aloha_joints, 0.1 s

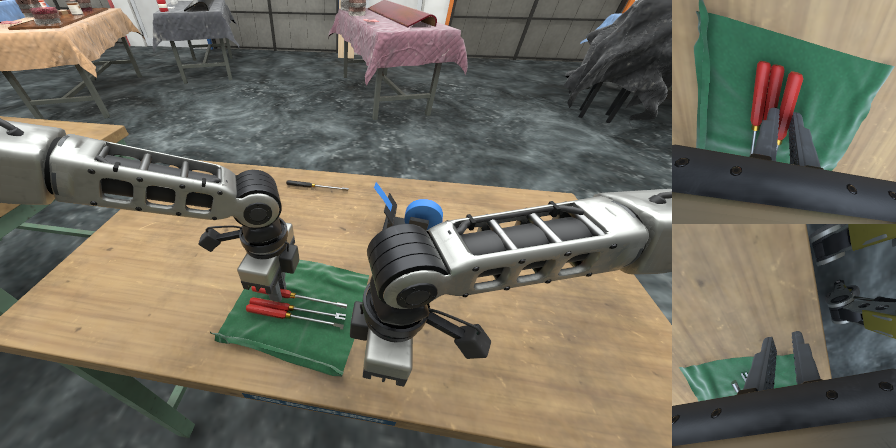R joints 81 26 -99 125 76 -84 19, 291 -51 912, 0 0 -100, -99 16 0, 20. L joints 95 32 -117 103 89 -66 -29, 417 124 885, 0 0 -100, 99 -17 0, 13. Torso joints 446. Base. Camera 123 4 1325, 73 3 -68, 5 -100 0
[1.656, 0.558, -2.037, 1.801, 1.549, -1.144, -0.514, 0.12, 1.410, 0.462, -1.722, 2.183, 1.323, -1.471, 0.334, 0.18, 0.446, 0.000, 0.000, 0.000]

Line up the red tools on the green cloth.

[1.660, 0.575, -2.042, 1.840, 1.534, -1.144, -0.476, 0.00, 1.409, 0.462, -1.722, 2.183, 1.322, -1.471, 0.333, 0.18, 0.446, 0.000, 0.000, 0.000]
